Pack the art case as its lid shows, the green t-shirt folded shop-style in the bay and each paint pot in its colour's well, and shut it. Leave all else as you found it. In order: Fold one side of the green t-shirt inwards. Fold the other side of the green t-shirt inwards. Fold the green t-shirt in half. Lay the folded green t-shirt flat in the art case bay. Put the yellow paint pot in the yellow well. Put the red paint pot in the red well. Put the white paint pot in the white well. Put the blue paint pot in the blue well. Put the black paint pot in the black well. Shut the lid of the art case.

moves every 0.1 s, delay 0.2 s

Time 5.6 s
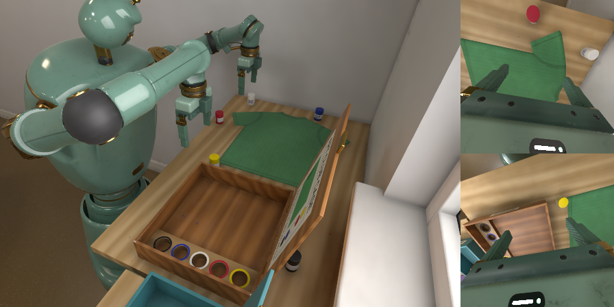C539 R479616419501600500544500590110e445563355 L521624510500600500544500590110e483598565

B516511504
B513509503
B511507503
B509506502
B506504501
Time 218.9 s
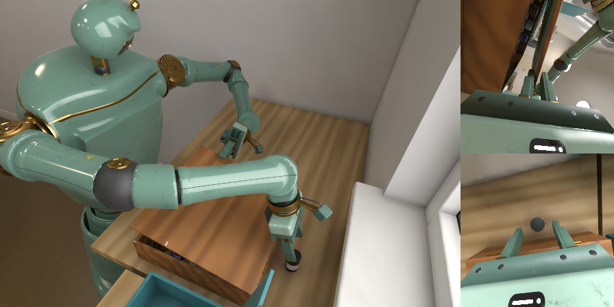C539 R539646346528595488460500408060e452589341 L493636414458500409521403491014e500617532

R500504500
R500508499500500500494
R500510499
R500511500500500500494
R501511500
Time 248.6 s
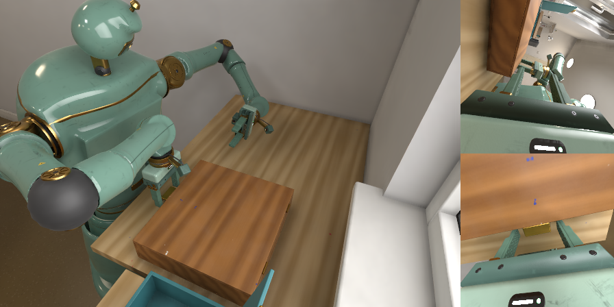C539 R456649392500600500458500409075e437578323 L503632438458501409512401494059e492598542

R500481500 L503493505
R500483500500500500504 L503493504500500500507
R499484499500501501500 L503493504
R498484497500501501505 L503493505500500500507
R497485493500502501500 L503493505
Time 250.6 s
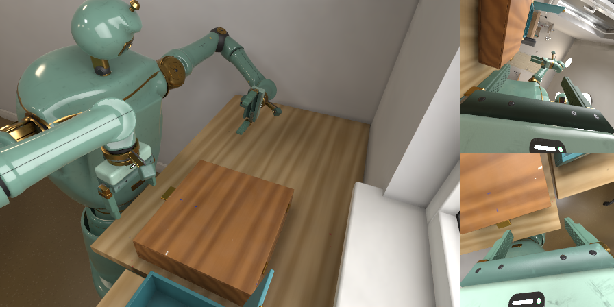C539 R446623363497600502450500413105e401569305 L509620446458500409512401494105e488589544

hold
L499500500
hold
hold
hold
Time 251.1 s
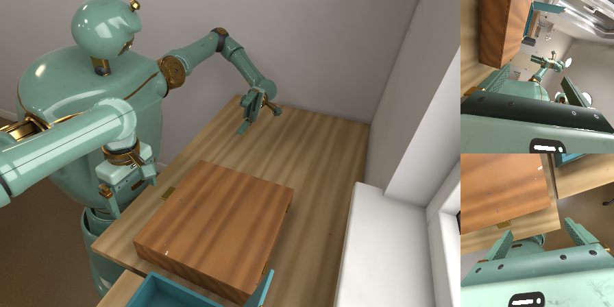C539 R446623363497600502450500414105e401569306 L509620446458500409512401494105e488589544

hold
hold
hold
hold
hold
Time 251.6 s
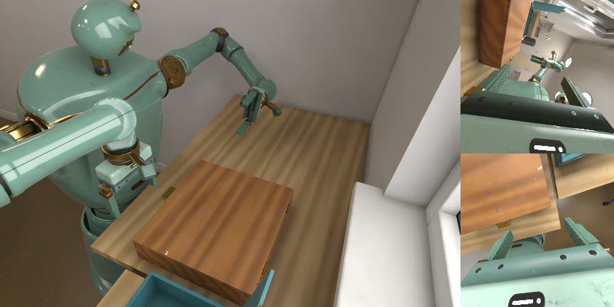C539 R446623363497600502450500414105e401569306 L509620446458500409512401494105e488589544

done
